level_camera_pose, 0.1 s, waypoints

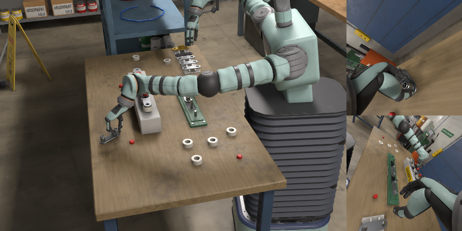R 60 758 1858, 0 100 0, -47 0 -88, 31, tips 13 18 104, 20 61 105, 5 61 105. L -263 913 1356, 0 100 0, 79 0 62, 11, tips 12 -22 104, 20 -47 106, 5 -46 105. Base. Camera 936, -2 53 85, 100 4 0
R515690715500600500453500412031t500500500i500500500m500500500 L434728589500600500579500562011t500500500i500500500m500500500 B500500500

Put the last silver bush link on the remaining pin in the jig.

R515690714500600500453500412031i501500500 L438714590500600499578500562000t501488497i499506498m499506497
